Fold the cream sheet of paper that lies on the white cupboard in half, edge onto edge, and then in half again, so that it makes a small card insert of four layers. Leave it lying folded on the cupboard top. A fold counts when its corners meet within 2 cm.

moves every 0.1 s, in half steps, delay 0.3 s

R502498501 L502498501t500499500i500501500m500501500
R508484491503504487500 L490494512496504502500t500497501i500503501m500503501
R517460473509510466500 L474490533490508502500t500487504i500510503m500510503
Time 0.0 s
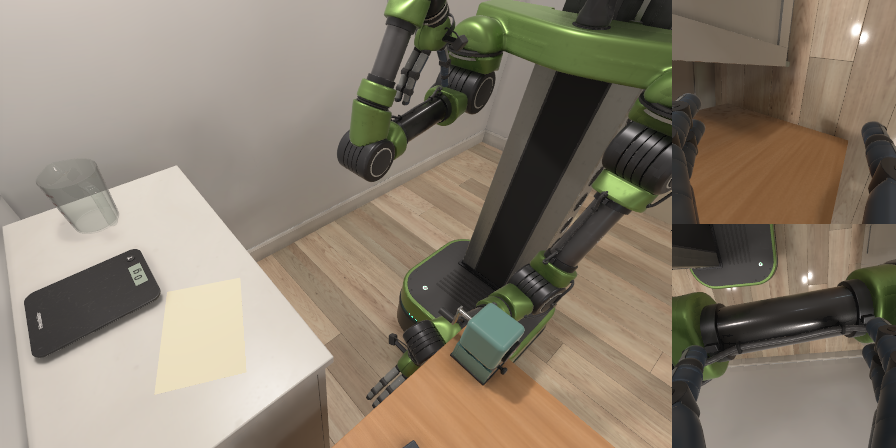C543 R551577449500600500422500437126t500425646i512574647m488574647e517602420 L536732342456588480567547558126t500575645i512426647m488426647e626677382

R521438452512518448500 L458480548483512505500t500495500i500505500m500505500
R519426438514524439500 L449472554481514508500t500497499i500504499m500504499
R512420425512528435500 L446462551478514511500t500498498i500501499m500501499
R504418416512530435500 L445454546477512512500t500494501i500504501m500504501
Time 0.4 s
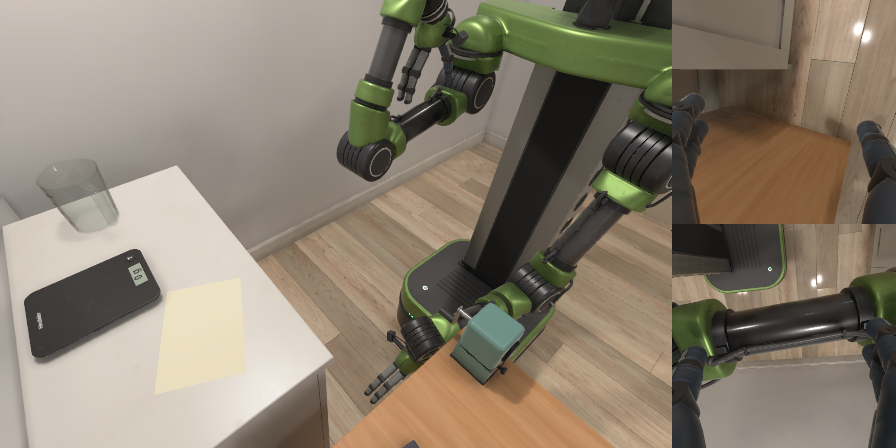C543 R553573447510599503421510440126t500425646i512574647m488574647e517602420 L534731345455587479568549555120t500569648i512431648m488431648e626677382

R493420404509534435500 L447448540477510515500t500498499i500502499m500502499
R480422394508536437500 L449442534479508516500t500496499i500510499m500510499
R467426385505540440500 L452436528479508519500t500492499i500509499m500509499
R455430378504544441500 L454432522479506519500t500494500i500502500m500502500
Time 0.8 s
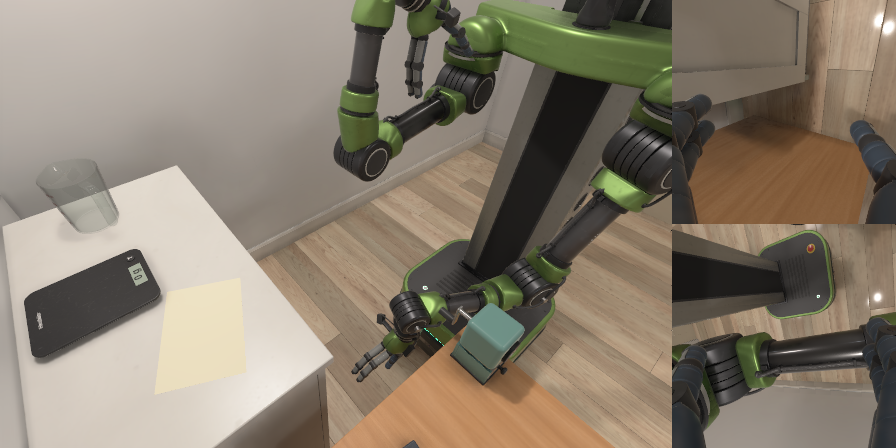C543 R555560435545589505422542454126t500425646i512574647m488574647e515603422 L525725353449581472569559543112t500564647i512435648m488435648e624677386

R440440371504548444500 L456428516481504520500t500490501i500506501m500506501
R426450365504550447500 L460426511481502520500t500497500i500504500m500504500
R412462361505552450500 L464424507482500522500t500490500i500511500m500511500
R400474362504554454500 L468422502482498522500t500498500i500499500m500499500
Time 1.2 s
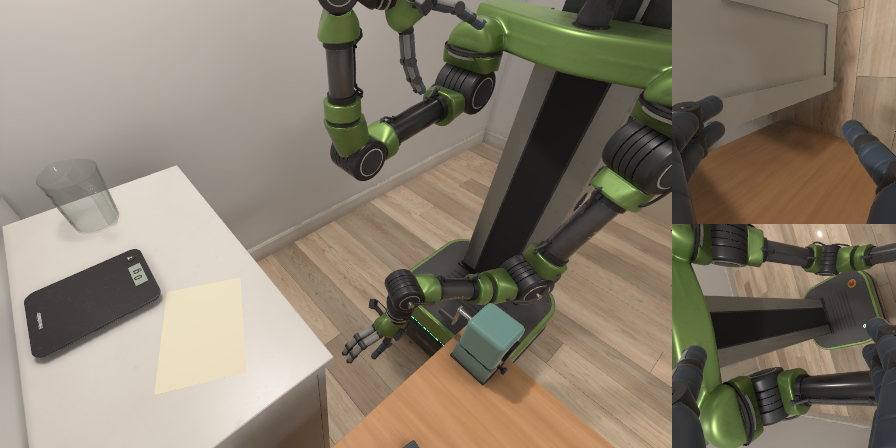C543 R550548416573569495433569472126t500425646i512574647m488574647e513605425 L517715357440572465564570533099t500558646i512442647m488442647e622677389

R391488365506556458500 L472420500484498523500t500491500i500505500m500505500
R384502370505558463500 L474420497485498521500t500498499
R378516378505558468500 L478420495485498521500t500490499i500510499m500510499
R373528384507556472500 L481418492485496521500t500496499i500511499m500511499
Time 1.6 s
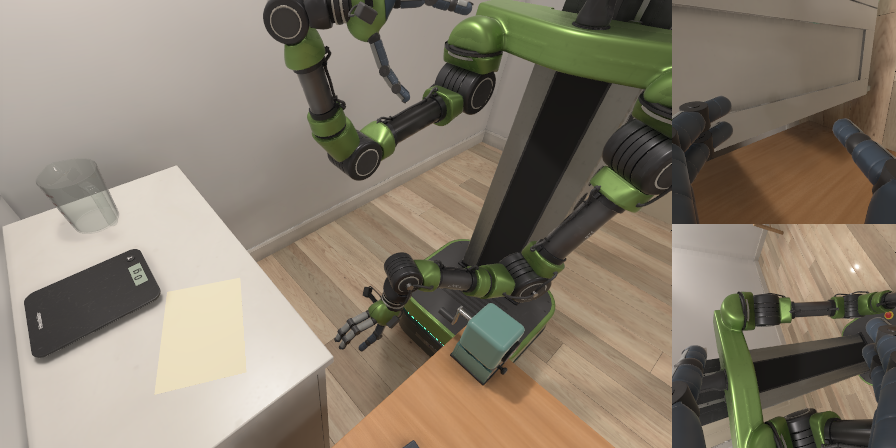C543 R536541393585547475450586491126t500425646i512574647m488574647e511607428 L510702358432560459555580525085t500550646i512448647m488448647e621676390

R369540391509556476500 L485418490485496521500t500495500i500511500m500511500
R367552400511556480500 L488416490485494521500t500495500i500506500m500506500
R367564410511556483500 L492418488487494523500t500495500i500505500m500505500
R365572419513556487500 L492416488487494523500t500495500i500505500m500505500
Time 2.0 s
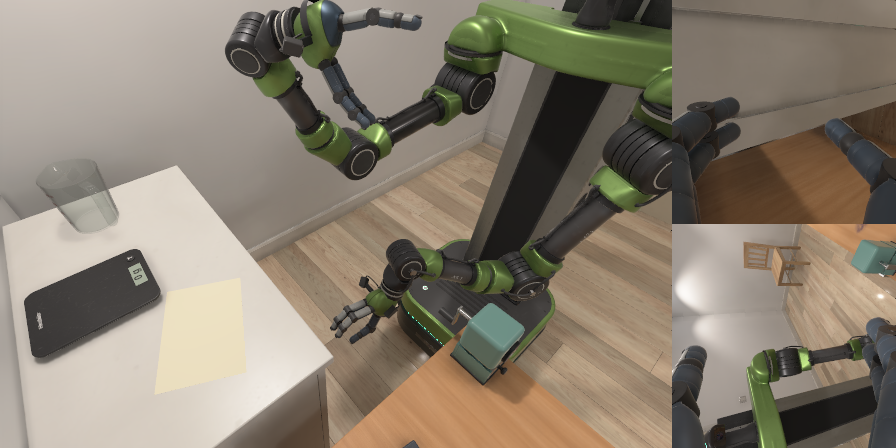C543 R515543373580533450467594508126t500425646i512574647m488574647e510609431 L506689357426548453545587519068t500543645i512458646m488458646e620676391

R365580429513554490500 L496416486488494521500t500495500i500505500m500505500
R364588439515552494500 L499416486488494521500t500495500i500505500m500505500
R365596447517552498500 L501416486488494521500t500495500i500505500m500505500
R366602458517552501500 L504416485488494521500t500495500i500505500m500505500
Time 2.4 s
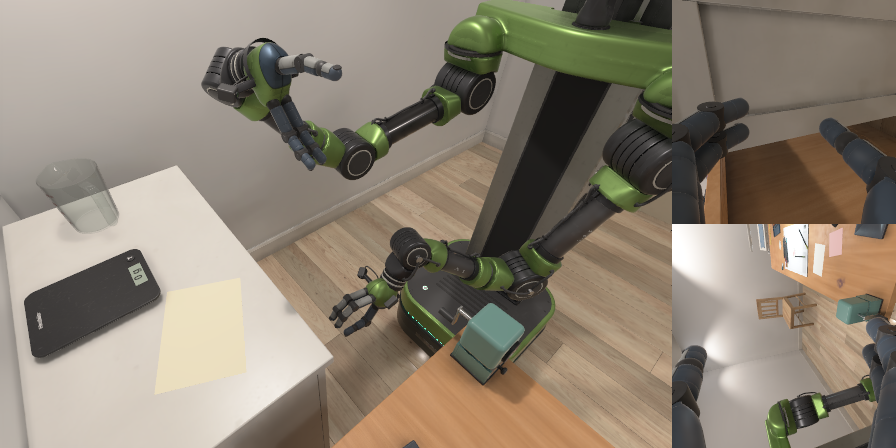C543 R492554358565529430481596522126t500425646i512574647m488574647e508611434 L504675355422535448533593514056t500538645i512464647m488464647e619676392

R369608468519550502500 L507416485490492522500t500495500i500505500m500505500
R370612479521550506500 L509416486490492522500t500495500i500505500m500505500
R372616489522548508500 L511416486490492522500t500495500i500505500m500505500
R373618500524548512500 L511418486490494522500t500495500i500505500m500505500
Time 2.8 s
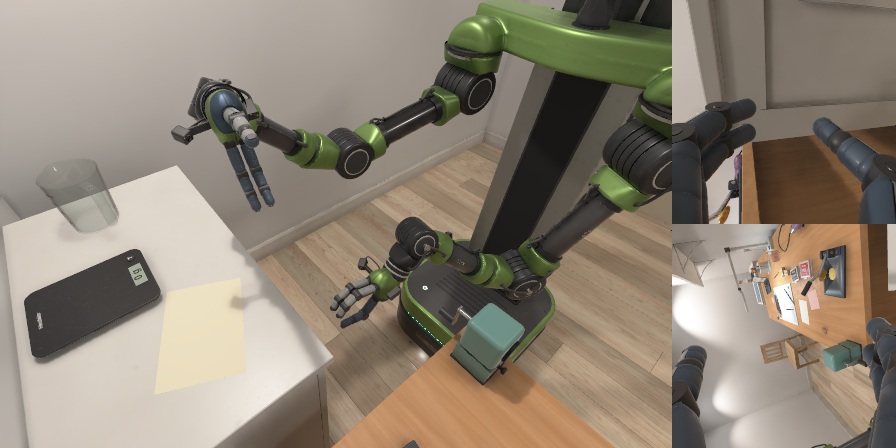C543 R469570349544535418491593535126t500425646i512574647m488574647e507612437 L504661352421523443522597509045t500532645i512470647m488470647e619675392

R375618512524548515500 L517418485490492522500t500495500i500505500m500505500
R376614523525548520500 L519420487491492521500t500495500i500505500m500505500
R400590525522538518500 L516434490492494516500t500498500i500502500m500502500
R438554519514524514500 L511458493t500492497i500507498m500507498
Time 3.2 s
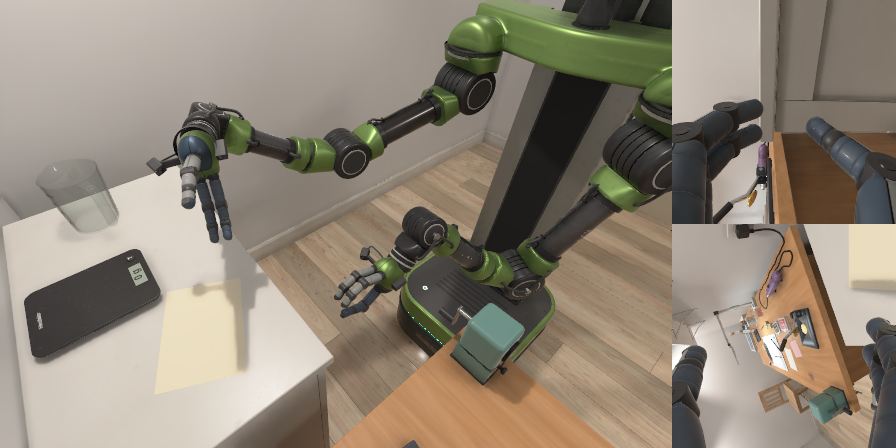C543 R448589347521547414498588547126t500425646i512574647m488574647e506614440 L505648350421510439509600504034t500526645i512475647m488475647e618675392

Lt500499500i500501500m500501500
Lt500494499i500505499m500505499
R501498498502502501500 Lt500503502i500498501m500498501
Lt500497499i500503499m500503499
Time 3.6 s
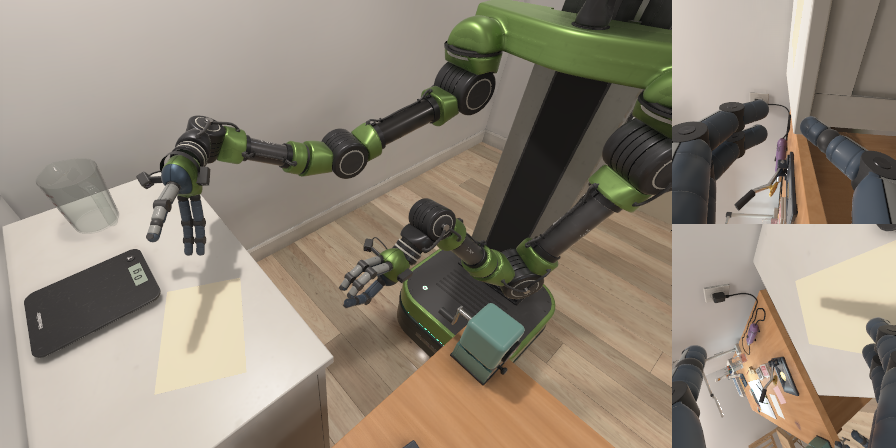C543 R432603351500557418501582557126t500425646i512574647m488574647e505616443 L507638348423501437501600500023t500520644i512481646m488481646e617675392

Lt500502501i500498501m500498501
hold
hold
R506494499 L504498501
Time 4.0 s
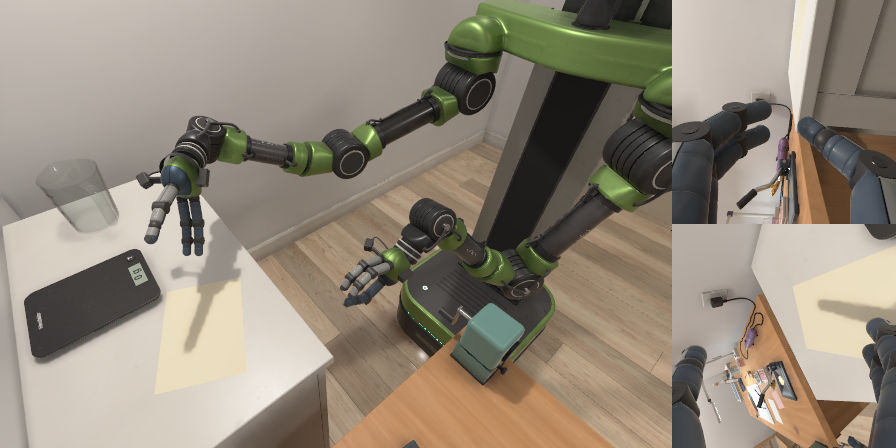C543 R431604351499557418501582557126t500425646i512574647m488574647e505616443 L507638348423500437500600500020t500519645i512482646m488482646e617674392

R507494501
hold
hold
L503498500
hold
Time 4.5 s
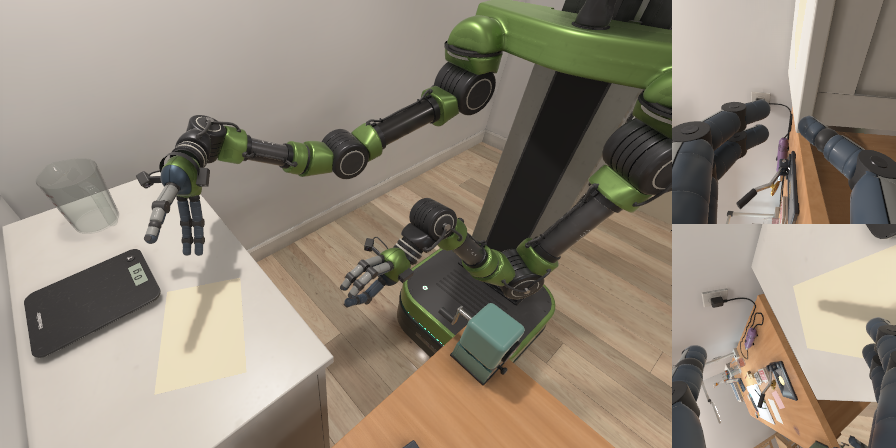C543 R431603351498557418501582557126t500425646i512574647m488574647e505616443 L508637348423500437500600500023t500521645i512480647m488480647e617675392

hold
R503530487500502500500
R503562477500504500500
R503584471500506500500
R502584478
R503568487
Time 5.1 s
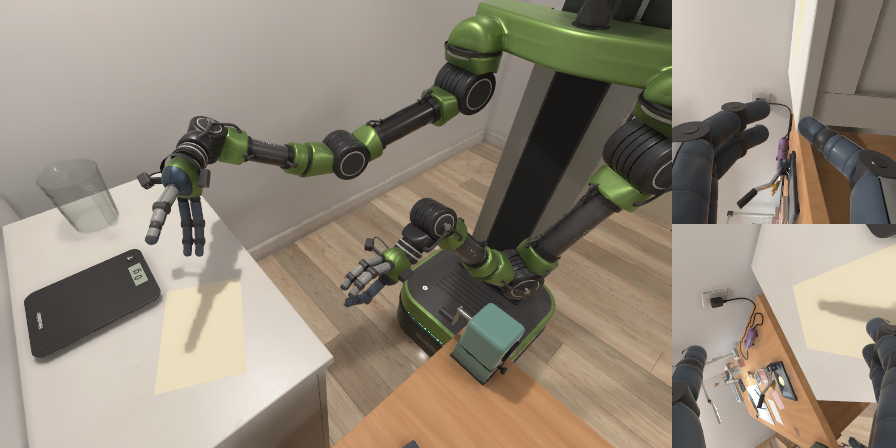C543 R432605350498557418501582557126t500425646i512574647m488574647e505616443 L508637348423500437500600500023t500521646i512480647m488480647e617675392

R503556493
R503542497
R503532500
R504524501
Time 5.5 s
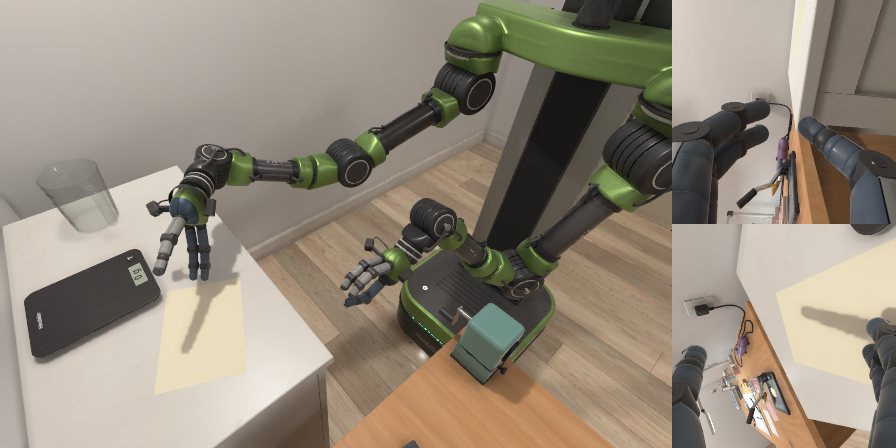C543 R431617347496557418503582557126t500425646i512574647m488574647e508622442 L508637348423500437500600500023t500521646i512480647m488480647e617675392

R504518501
hold
R506504499
R516502500500494500500
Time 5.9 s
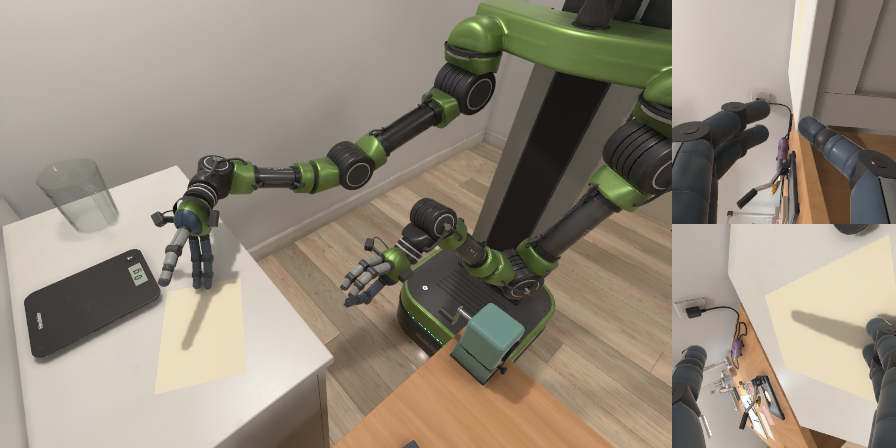C543 R431624346496557418503582557126t500425646i512574647m488574647e509624442 L508637348423500437500600500023t500521646i512480647m488480647e617675392

R530502498500488500500
R547500497500482500500
R559500497500478500500
R568500496500474500500i500502499m500502499
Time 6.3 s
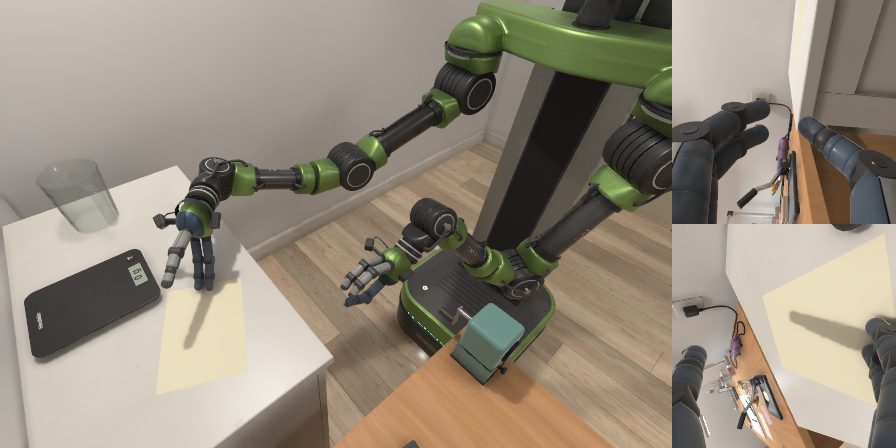C543 R432625346497557418502582557126t500425646i512573647m488573647e509625442 L508637348423500437500600500023t500521646i512480647m488480647e617675392

R572500497500472500500
R575500496498470499500i500503499m500503499
R577500498498470499500 L500500497i500501500m500501500
R574500498498472499500m500503499 L491508482
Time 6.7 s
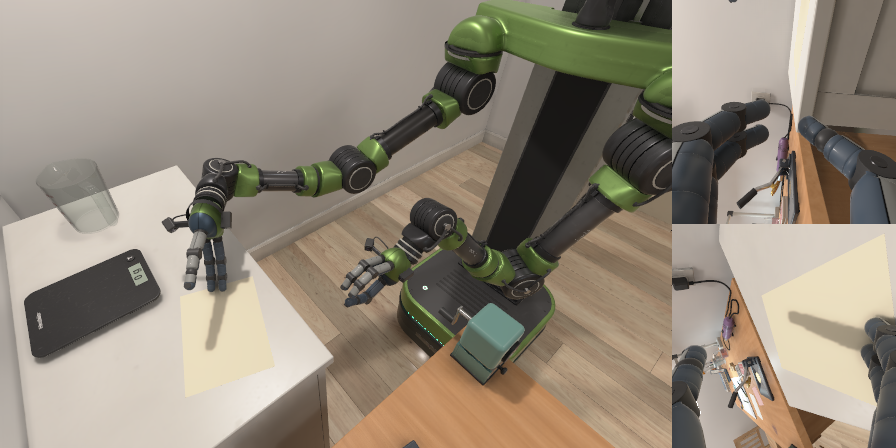C543 R441625346507558419495582557126t500425646i512573647m488573647e510627442 L508637348423500437500600500023t500521646i512480647m488480647e617675392

R571500498500472500500 L482518465t500499500
R562502496500476500500 L475526451t500496499i500503499m500503499
R554502497501478498500 L475528449499502502500t500499500i500501500m500501500
R537502499i500502499m500503499 L482520462
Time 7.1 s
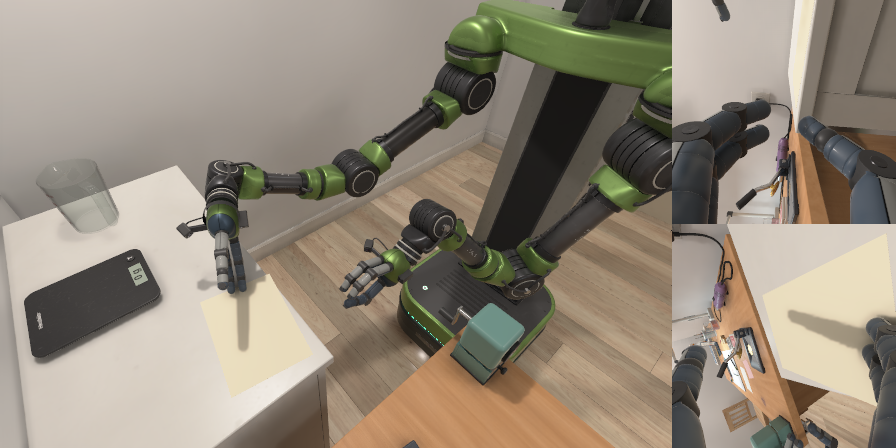C543 R453625345520557420486582555126t500425646i512574647m488573647e512630441 L507638347423500437500600500023t500521646i512481647m488481647e617674392

hold
L498504493
R504500501498498499500
hold
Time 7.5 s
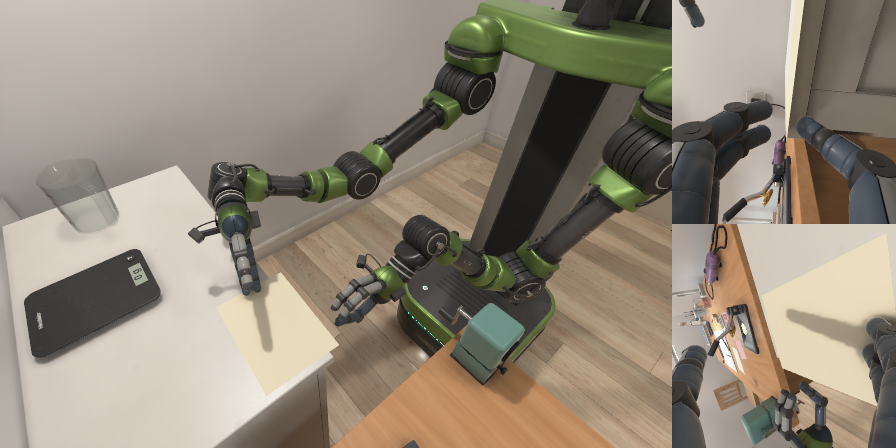C543 R461625345528558423480581554126t500425646i512574647m488574647e513630440 L503642340422500437500600500020t500519645i512482647m488482647e616674389

hold
R503502500i500502499
L498498496t500498499i500502499m500502499
Rm500503498 L489498488501502498500t500496499i500504499m500504499
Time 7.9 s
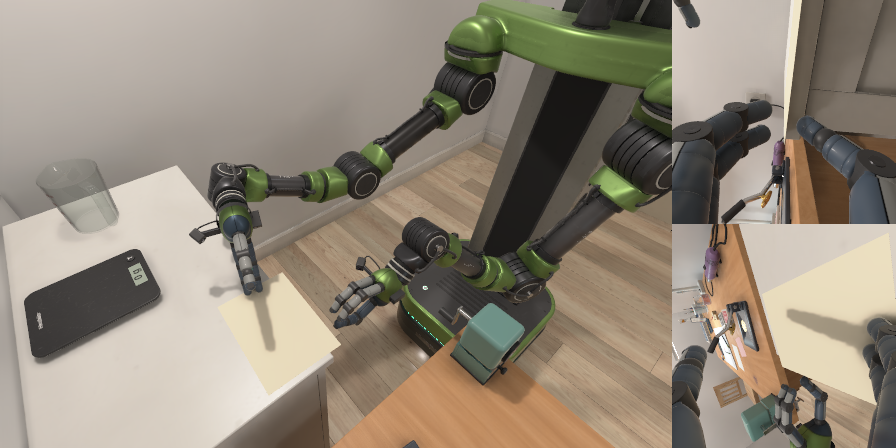C543 R461625345529558424479582554126t500425646i512574646m488574647e513630439 L503643339422500437500600500020t500519645i512482647m488482647e616674389

L480500481t500499500i500501500m500501500
L475502477t500497499i500502499m500502499
L475502477502502501500t500501500i500499500m500499500
Rm500503499 L475500477t500497499i500502499m500502499
Ri500502500 L480500481500502500500t500501501i500499501m500499501
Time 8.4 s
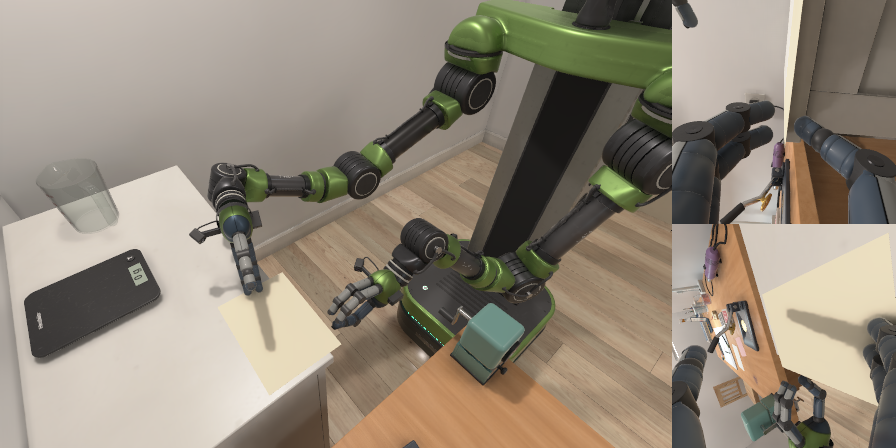C543 R461625345529558424479582554126t500425646i512574646m488574646e513630439 L501643338422500438500600500015t500517645i512484646m488484646e615673388

L487500487500502500500t500498500i500502500m500502500
hold
Lt500497499
Rm500502500 Lt500497501i500504501m500504501
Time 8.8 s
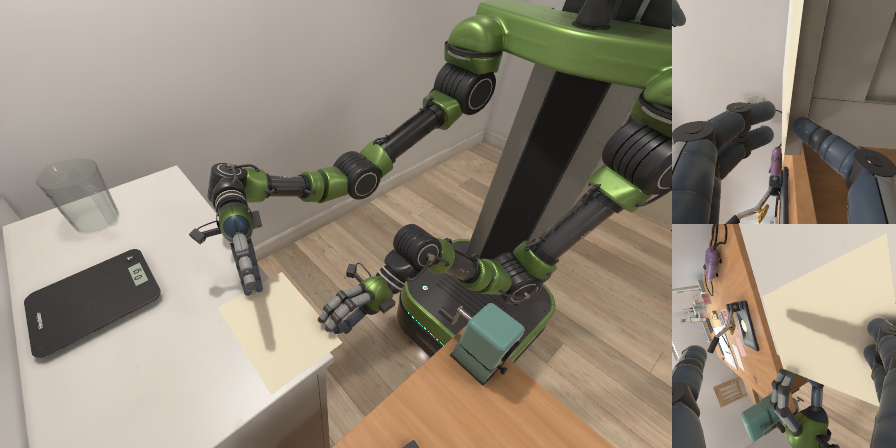C543 R461625345529558424479582554126t500425646i512574646m488574646e513630439 L497643334421500438500600500014t500516644i512485646m488485646e612671386

Ri500502499
Lt500498501i500504501m500504501
Lt500496500i500505500m500505500
Lt500495500i500506500m500506500
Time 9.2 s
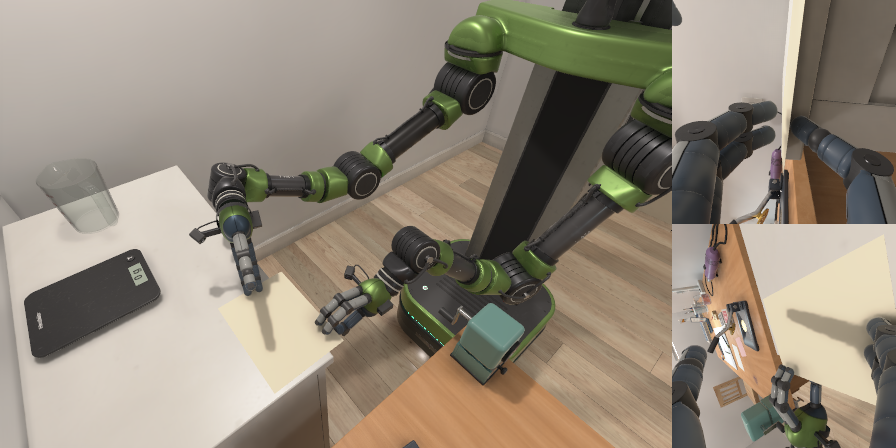C543 R462625345529558424479582554126t500425646i512574647m488574646e513630439 L496643333421500439500600500010t500514644i512486646m488486646e611671385

Lt500495500i500506500m500506500
Lt500495500i500506500m500506500
Lt500495500i500506500m500506500
Ri500502498m500502498 Lt500494500i500506499m500506499
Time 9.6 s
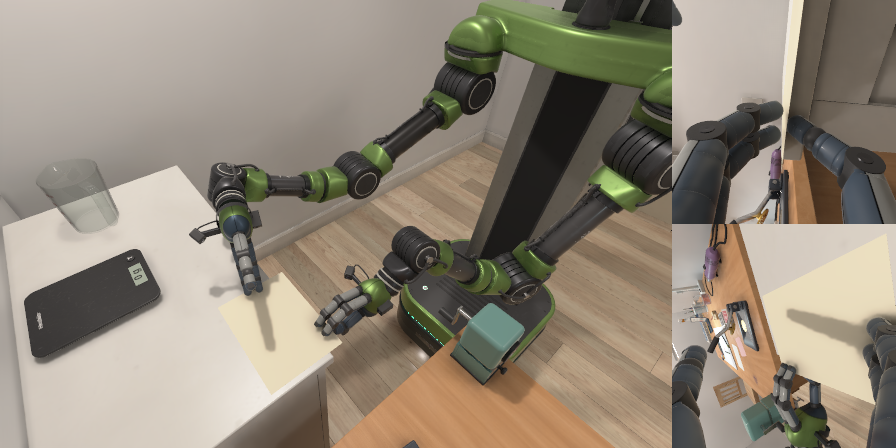C543 R461625345529558424479582554126t500425646i512574647m488574647e513630439 L496643334421500439500600500001t500510645i512492647m488492647e611671385

Lt500497499i500503499m500503499
Rm500503498 Lt500493497i500507497m500506497
Lt500492497i500508497m500507497
Lt500492497
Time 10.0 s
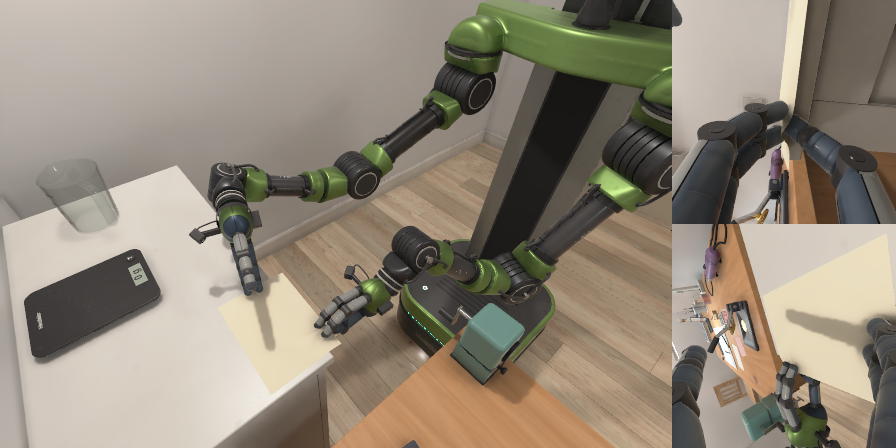C543 R462625345529558424479582554126t500425646i512574647m488574647e513630439 L496643334421500439500600500000t500507647i512495648m488496648e611671385

L500496500497500497500
L500484500483498486500m500507497
Ri500502500 L499472502467496474500
L499462504453496462500
L497456507450498457500
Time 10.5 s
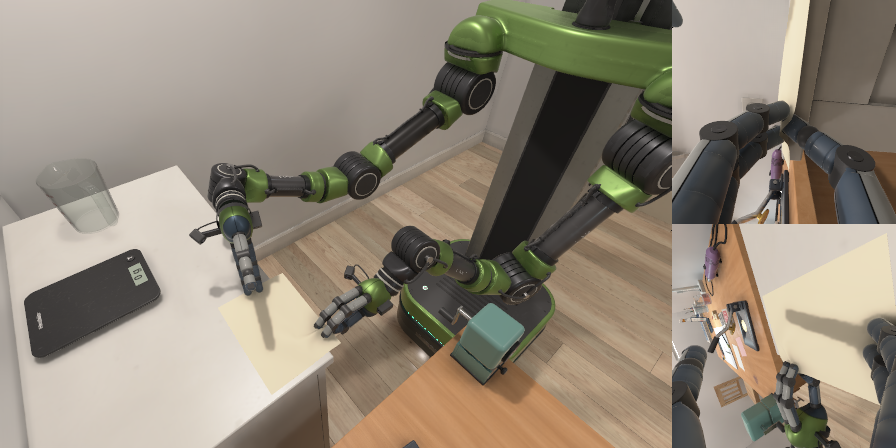C543 R462625345529557424479582554126t500425646i512574646m488574646e513630439 L496643334421500439501600500000t500506647i512496648m488496648e611671385

L494456511447498454500
L490456512448500453500
Rm500503500 L487460516448500453500
L486460517448500453500
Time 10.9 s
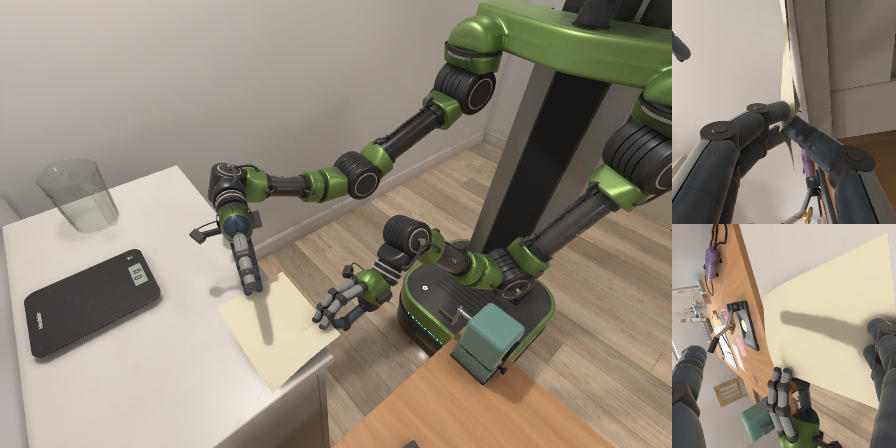C543 R462625345529558424479582554126t500425646i512574647m488574646e513630439 L495637334422501438521595475000t500506647i512496648m488496648e606669387

L485464521448500453500
L485466521448502453500
L483470525449502451500
Rm500503498 L480474525449504451500
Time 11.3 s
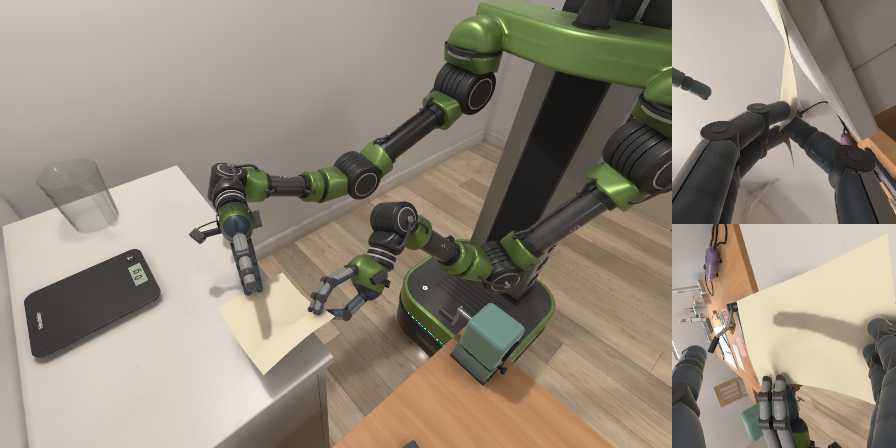C543 R462625345529558424479582554126t500425646i512574646m488574647e513630439 L493631337422503438543575449000t500506647i512497648m488496648e600665389

L477476528449504451500
L477480528452504451500
L477484528452504451500
L477488528452506451500
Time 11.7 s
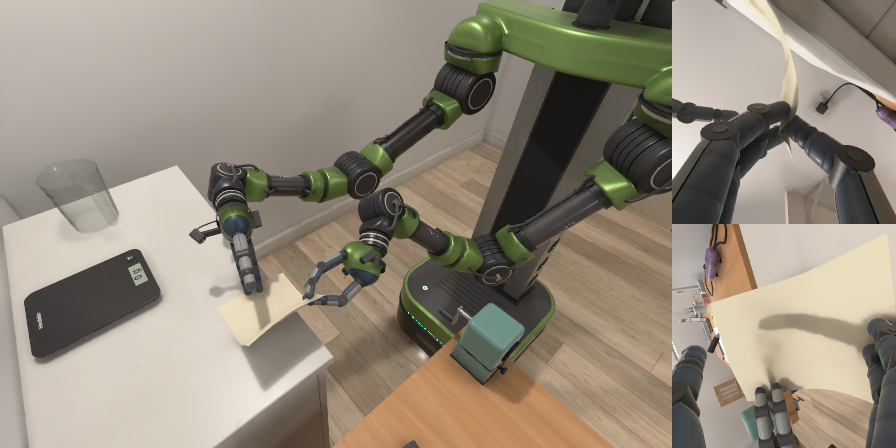C543 R461625345529558424479582554126t500425646i512574647m488574647e513630439 L489626341422506438558543431000t500506647i512497648m488496648e596662392

L477492528451508450500
L478496531452508448500
L478500531453510449500
L479504529453510449500
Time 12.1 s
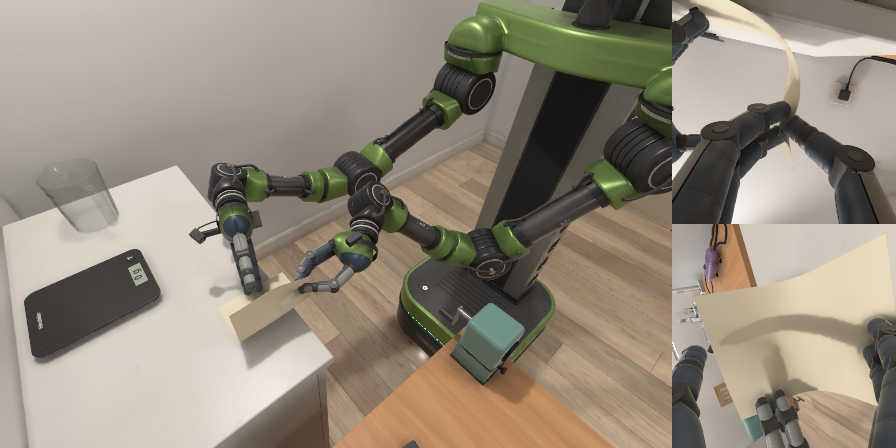C543 R461625345529558424479582554126t500425646i512574647m488574647e513630439 L486624345423511438563505423000t500506647i512497648m488496648e593659395

L480508528455512448500
L479512526455512448500
L480514525456514449500
L481518523456516449500
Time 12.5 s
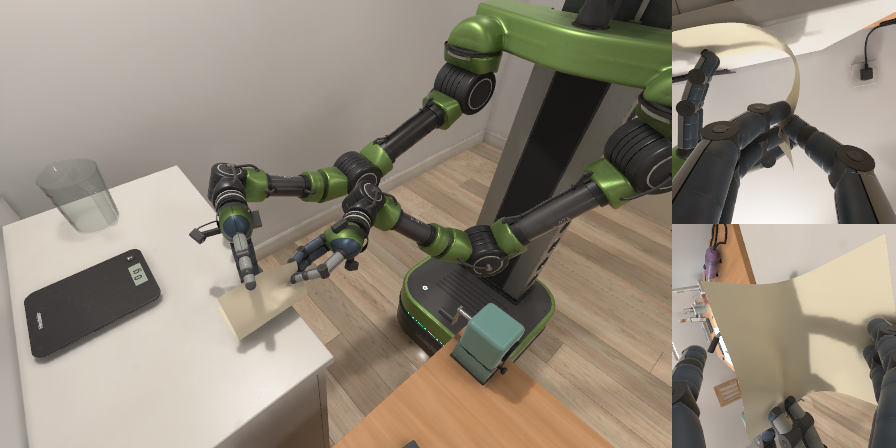C543 R461625345529558424479582554126t500425646i512574647m488574647e513630439 L482624350423517438555467423000t500506647i512497648m488496648e592659397

L485520521458518448500
L486522520458518448500
Rm500503498 L487524516458520448500
L489528514460522447500
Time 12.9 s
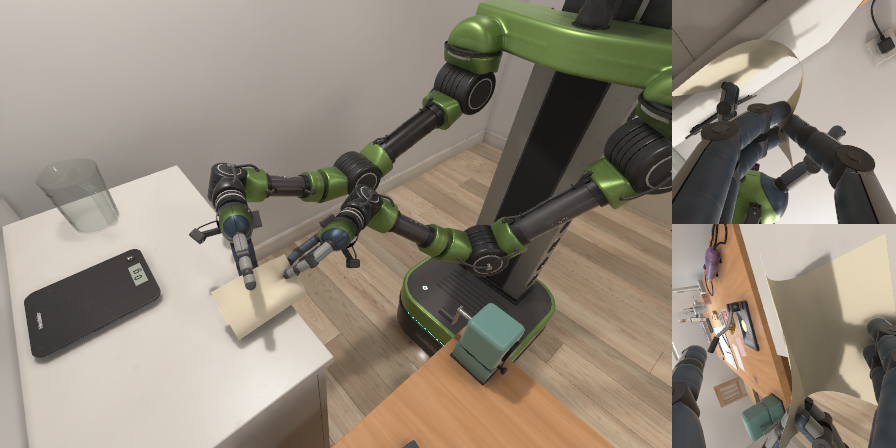C543 R461625345529558424479582554126t500425646i512574647m488574647e513630439 L478627355424524439534435432000t500506647i512497648m488496648e593659398

L491530511460522447500
Rm500503499 L492530509460524447500
L495532506462526449500
L497530503465526451500
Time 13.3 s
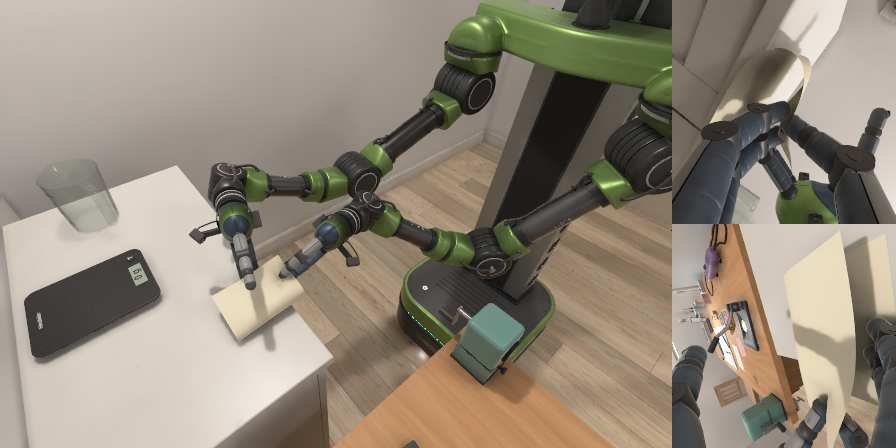C543 R461625345529558424479582554126t500425646i512574647m488574646e513630439 L476632357426532441504415448000t500506647i512497648m488496648e596662398

L502520501475520464500
L502510501
Rm500502500
Ri500502500
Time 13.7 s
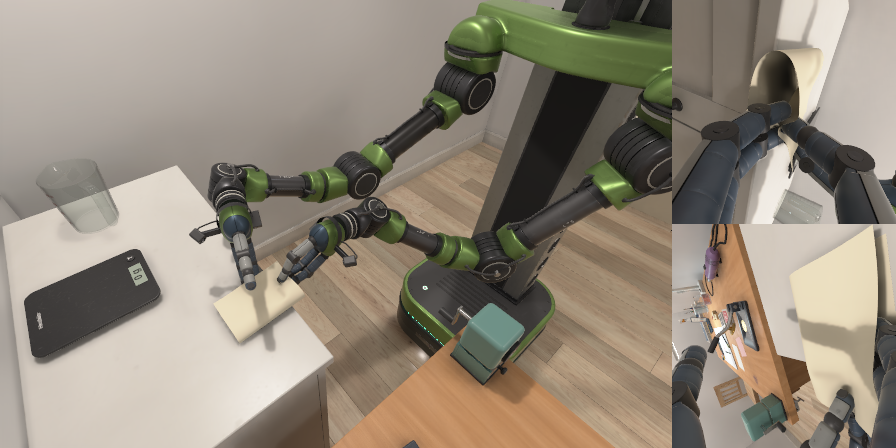C543 R462625345529558424479582554126t500425646i512574647m488574646e513630439 L475637359429541443473409469000t500506647i512497648m488496648e598664397

hold
hold
R504498495i500502499
R505496491
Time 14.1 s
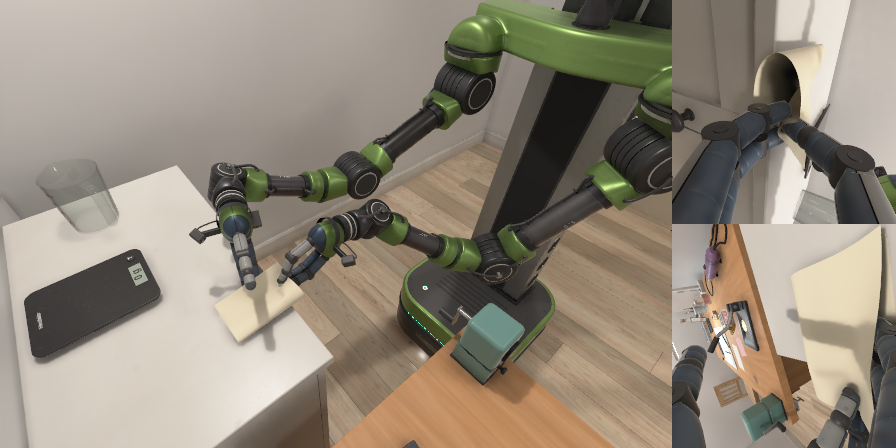C543 R461625345529558424479582554126t500425646i512574647m488574647e513630439 L475638359429542443467409473000t500506647i512497648m488496648e599664396

R505490491m500502499
R504484495
R504482498i500500499
R503482503i500499500m500498500
R499484504
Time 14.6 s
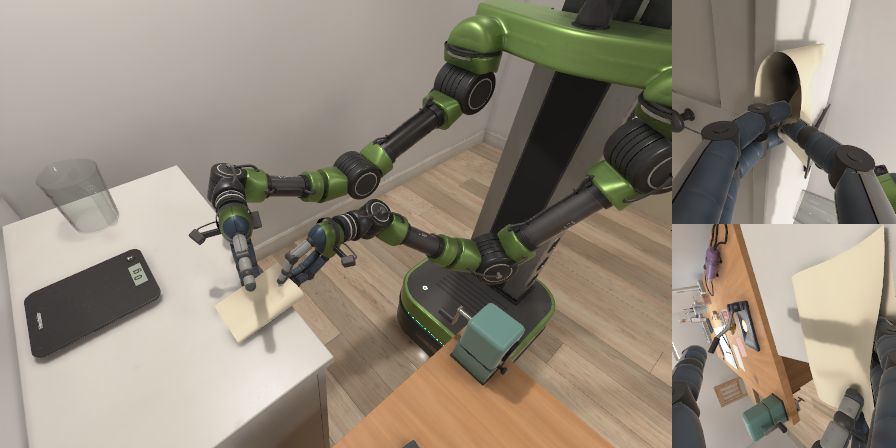C543 R462625344529558424480582554126t500425646i512575647m488575646e513630439 L475638359429542443467409473000t500506647i512497648m488496648e599664396

R494484511i500499501
R488484518
R481482526i500499500
R478478531
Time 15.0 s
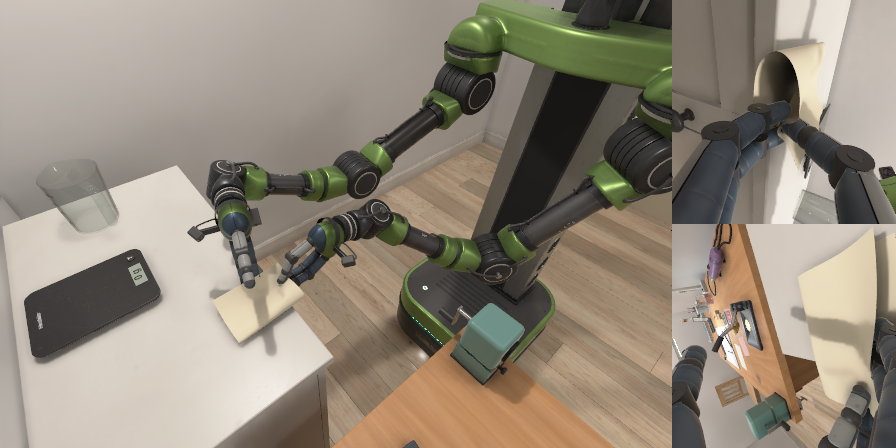C543 R462622344529557423480582554126t500425646i512575646m488575646e513629439 L475638359429542444467409473000t500506647i512497648m488496648e599664396

R479470529
R488456518
R500444503502502501500
R520454478503506503500
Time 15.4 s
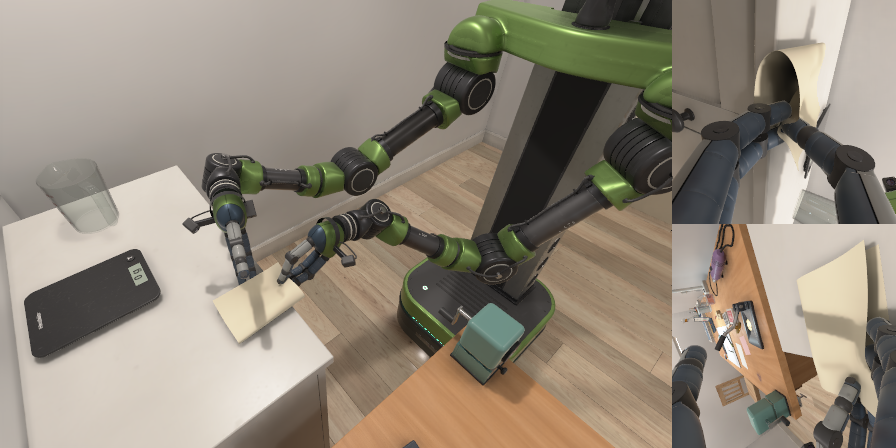C543 R459620347529557423480582553126t500425646i512574647m488574646e511627440 L475638359429542444467409473000t500506647i512497648m488496648e599664396

R537472455506510502500
R549492439509514502500
R553504432509516502500
R554510430510516503500
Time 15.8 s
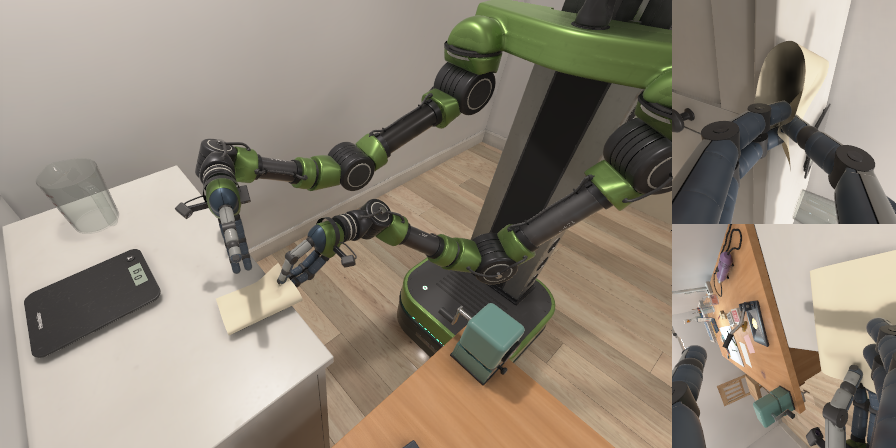C543 R457613349528558423480582554126t500425646i512574646m488574646e510624440 L474638359429542444467409473000t500506647i512497648m488496648e599664396

R551510434507516503500
R539506452
R523504475503506503500
hold
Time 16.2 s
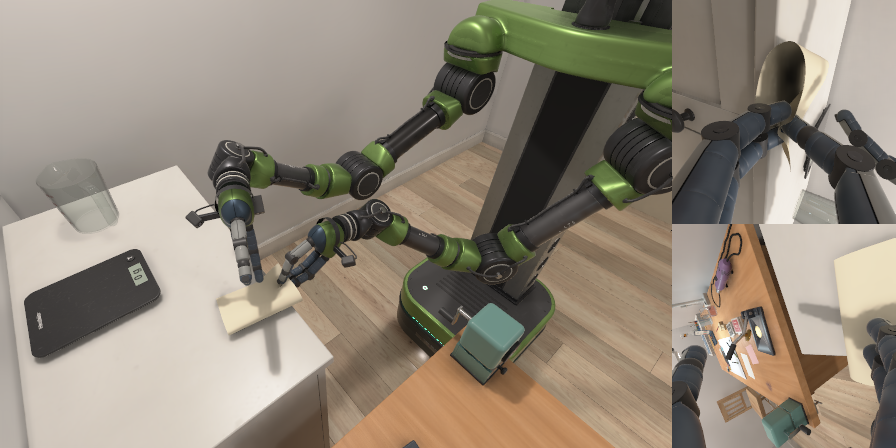C543 R465613339522562425484579560126t500425646i512574646m488574646e515628435 L475638359429542444467409473000t500506647i512497648m488496648e599664396

hold
hold
hold
hold
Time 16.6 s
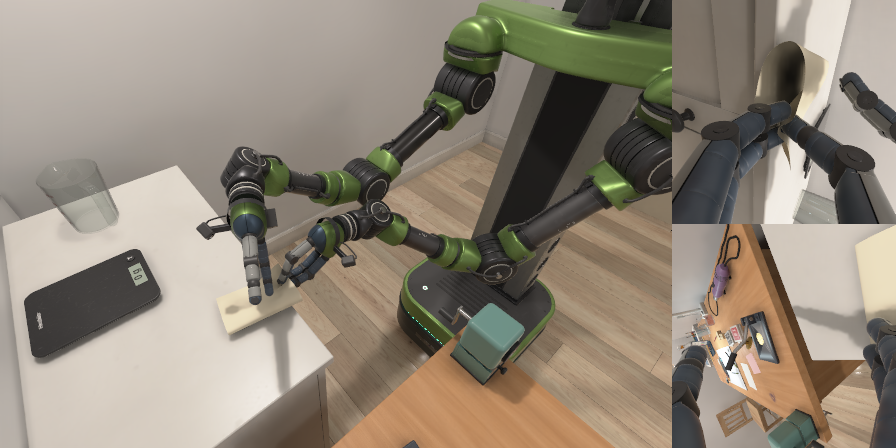C543 R469614332517564425486577563126t500425646i512574646m488574646e519630432 L475638359429542444467409473000t500506647i512497648m488496648e599664396

R503498500
hold
R503500500
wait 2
R487496523497496500500
R469492544494492498500
R456490564493490497500
R452492569493488497500 L503496500502498501500
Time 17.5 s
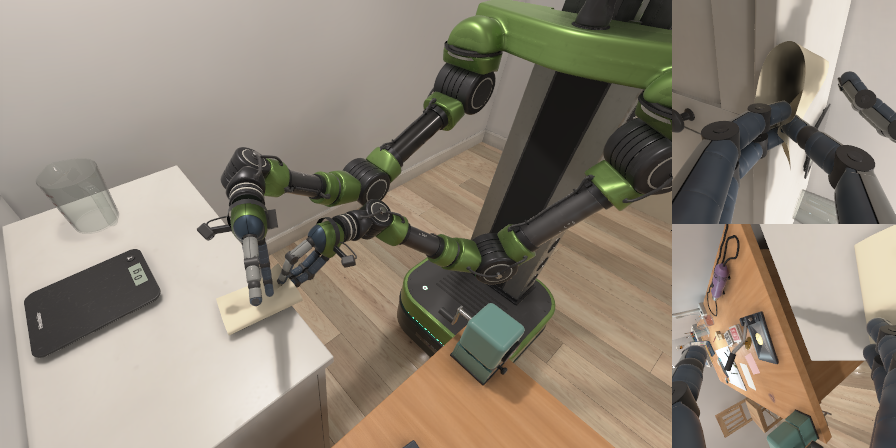C543 R469614332517564425485577563126t500425646i512574646m488574646e519630432 L475638359429542444467409473000t500506647i512497648m488496648e599664396

R454500566493488499500 L503490500508494512500
R457510563493488499500 L504482498517486524500
R459518560493488499500 L505476497524482535500
R462520557494488498500 L505472497527480540500
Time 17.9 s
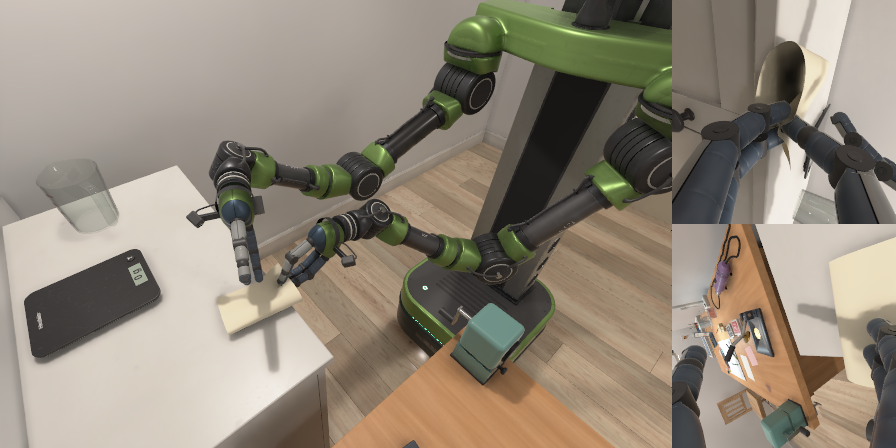C543 R462613342522561424483579559126t500425646i512574646m488574646e514629436 L475638359429542443467409473000t500506647i512497648m488496648e599664396

R474514541 L507472495528482541500
L508472493528482541500
L512474492528482541500
L513474490528482541500
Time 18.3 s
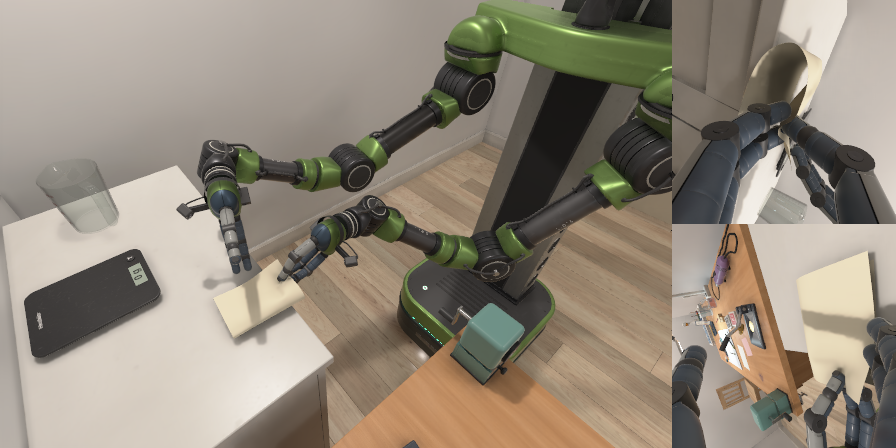C543 R455616352528558423480582554126t500425646i512574646m488574646e510626442 L475635358427537442487410459000t500506647i512497648m488497648e598663397

L513476490531484541500
L513476487531484541500
L514478486531486541500
L515480484531486541500
